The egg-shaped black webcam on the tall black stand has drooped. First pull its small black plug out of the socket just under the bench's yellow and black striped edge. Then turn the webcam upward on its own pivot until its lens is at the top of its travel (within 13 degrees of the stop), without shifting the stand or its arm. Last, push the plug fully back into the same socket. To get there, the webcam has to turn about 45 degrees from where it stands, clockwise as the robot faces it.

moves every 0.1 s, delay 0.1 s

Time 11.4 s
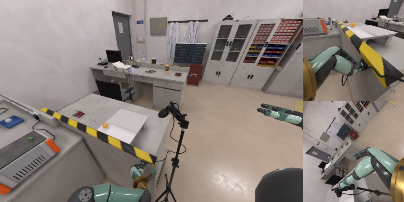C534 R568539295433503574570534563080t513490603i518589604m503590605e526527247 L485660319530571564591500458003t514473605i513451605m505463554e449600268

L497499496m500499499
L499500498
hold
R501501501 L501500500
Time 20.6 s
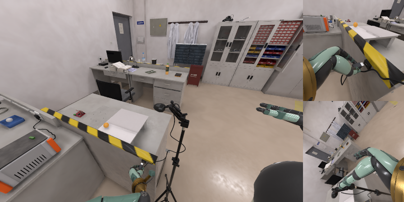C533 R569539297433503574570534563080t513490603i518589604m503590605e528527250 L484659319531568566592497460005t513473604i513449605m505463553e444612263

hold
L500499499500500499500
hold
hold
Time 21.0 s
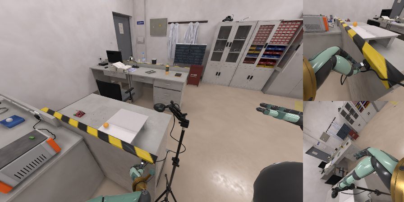C533 R569539297433503574570534563080t513490603i518589604m503590605e528527250 L485659319531568566592497460005t513473604i513449605m505463553e445612264

hold
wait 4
L501500500500501502500
L502501501499502504500
L502500501
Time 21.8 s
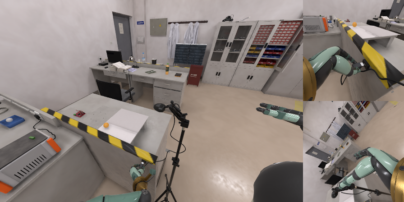C533 R569539297433503574570534563080t513490603i518589604m503590605e528527250 L485659320530569566591499459005t513473604i513449605m505463553e445612264

L501499501
L500500501
L500500501
L501499501
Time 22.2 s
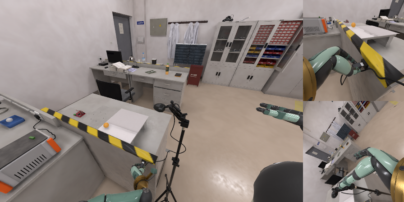C533 R569539297433503574570534563080t513490603i518589604m503590605e528527250 L486659321530570565591500459005t513473604i513449605m505463553e446612264

hold
L501500501
hold
hold
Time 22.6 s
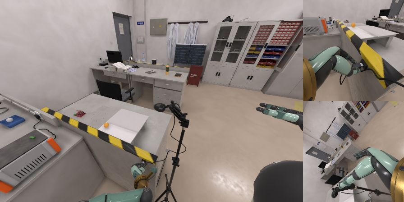C533 R569539297433503574570534563080t513490603i518589604m503590605e528527251 L486659322530570565591500459004t512473604i513449605m505463553e447612265

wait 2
L501500500t503485496i503514495
Lt504478491i504522490m500500501
L502500501t504476490i504523489
L503500503i504524489m500499500
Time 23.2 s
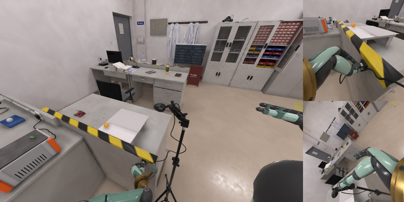C533 R569539297433503574570534563080t513490603i518589604m503590605e528527251 L486659322530570565591500459003t512472604i514449605m505463553e448612265

L504499503m500500499
L505499504i504523489
L506500505
L507500505
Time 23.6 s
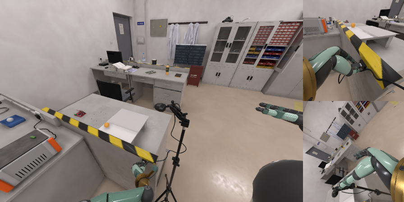C533 R569539298433503574570534563080t513490603i518589604m503590605e529527252 L488659323529570565591500459002t511471604i514449605m505462553e450611266

L508500506
L508500507t507479492
L508500507
L509500507
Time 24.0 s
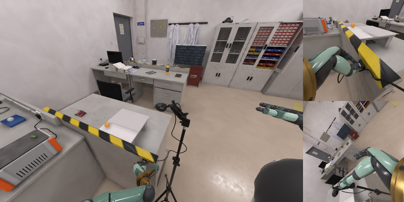C533 R570539298433503574570534563080t513490603i518589604m503590605e530527253 L489659324529570565591500459002t509470603i514448606m505462553e452611267

Lt506479491
L507501507
hold
L507501506
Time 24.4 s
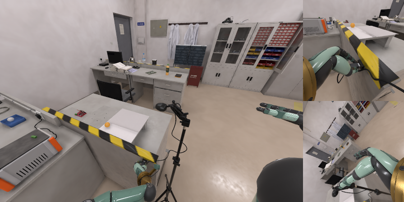C533 R570539298433503574570534563080t513490603i518589604m503590605e531527253 L490659325529570565591500460001t508469603i514447606m505462553e453611267

L506501505
hold
hold
hold
L505500503t507483493i503524490m500500501
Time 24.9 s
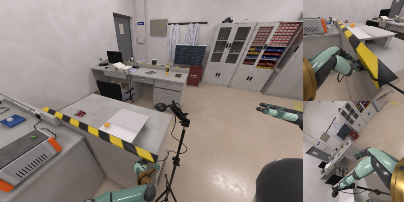C533 R570539298433503574570534563080t513490603i518589604m503590605e530527253 L490659325529570565592500460001t508468603i514447606m505462553e453611267

L504500502t506494498i501513495m500501504
L503500500t505506501i499500499m500499506
L502500499t505510502i500496500m500501505
L501500498t504511502i500496500m500500502
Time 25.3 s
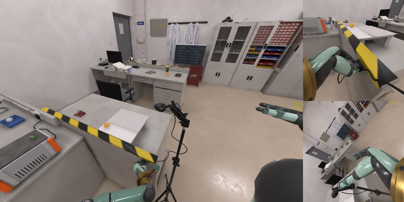C533 R569539298433503574570534563080t513490603i518589604m503590605e529527252 L489659324529570565591500459005t511471603i513445605m505463557e452611266

L498500496500501500500t502507501i500497500m500501504
L494500494t501503500
L491501493499500501500
Lt499500500i500501500
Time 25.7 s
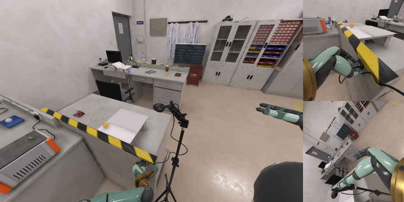C533 R568539297432503574570534563080t513490603i518589604m503590605e527527250 L486659322529571564591500459014t513480604i513441605m506464562e447611265

L497500498
hold
R501500499 L501500499
L501500499
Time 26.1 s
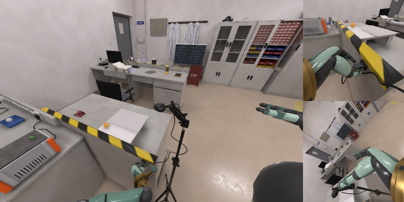C533 R569539297432503574570534563080t513490603i518589604m503590605e528527250 L486659322529571564591500458014t513480605i513442605m506464562e447611265

hold
hold
hold
Lt500494500i500505500
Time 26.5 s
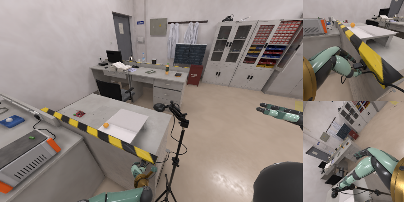C533 R569539297433503574570534563080t513490603i518589604m503590605e528527250 L486659322529571564591500458014t512480605i513442605m506464562e447611265

hold
L500500499i500505500
Lt500495500i500506500
Lt500500499i500506500
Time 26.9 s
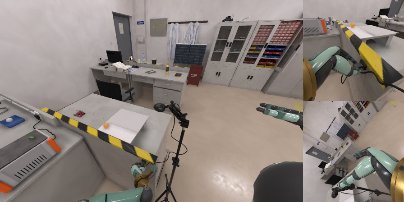C533 R569539297433503574570534563080t513490603i518589604m503590605e528527250 L486659322529571564591500458007t512475605i513447606m506464562e447611265

Lt500499500i500503500
Lt501490497i502509497
Lt502480493i503517492m500500498
Lt503474489i504522489m500500497
